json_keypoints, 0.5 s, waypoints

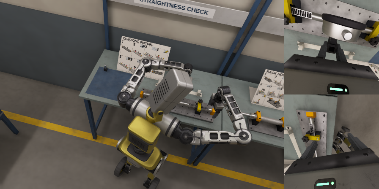R 370 -282 200, 0 0 -100, -80 -60 0, 100. L 452 -13 157, 0 0 -100, -33 94 0, 28. Base. Camera -601 -230 1348, 55 28 -79, 54 -84 8
{"right": {"points": [370.2, -282.3, 319.8, 417.7, -246.2, 199.7, 321.9, -317.9, 199.8]}, "left": {"points": [452.2, -12.7, 277.3, 444.2, 9.5, 157.2, 459.9, -35.4, 157.3]}, "base": [0.0, 0.0, 0.000]}

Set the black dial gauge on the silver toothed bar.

{"right": {"points": [370.0, -282.2, 319.9, 417.6, -246.1, 199.8, 321.8, -317.8, 199.9]}, "left": {"points": [452.7, -11.9, 269.9, 448.9, -2.7, 149.8, 455.5, -21.8, 149.9]}}
